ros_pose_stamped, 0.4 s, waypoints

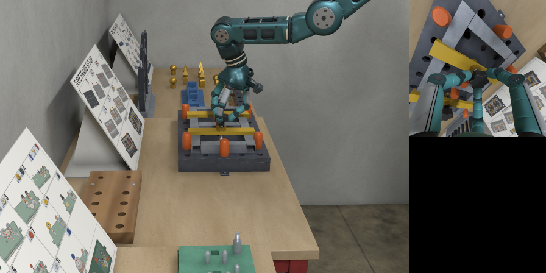R 563 -143 78, 28 3 -96, 95 13 28, 33, tips 0 -22 150, 23 13 153, -22 13 152. Base. Camera 678 1305 599, -4 -93 -37, -100 4 1
pose: {position: {x: 0.5631, y: -0.1427, z: 0.0779}, orientation: {x: 0.650, y: 0.747, z: 0.103, w: 0.098}}
gripper: {position: 0.0332}
thumb: {thumb_x: 0.0000, thumb_y: -0.0222, thumb_z: 0.1502}
index: {index_x: 0.0233, index_y: 0.0135, index_z: 0.1534}
middle: {middle_x: -0.0222, middle_y: 0.0128, middle_z: 0.1525}
base: {forward: 0.0000, left: 0.0000, turn_left: 0.000}

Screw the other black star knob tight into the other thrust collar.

pose: {position: {x: 0.5666, y: -0.1424, z: 0.0788}, orientation: {x: 0.922, y: 0.356, z: 0.055, w: 0.140}}
gripper: {position: 0.0179}
thumb: {thumb_x: 0.0000, thumb_y: -0.0150, thumb_z: 0.1480}
index: {index_x: 0.0051, index_y: 0.0008, index_z: 0.1434}
middle: {middle_x: -0.0062, middle_y: 0.0043, middle_z: 0.1444}
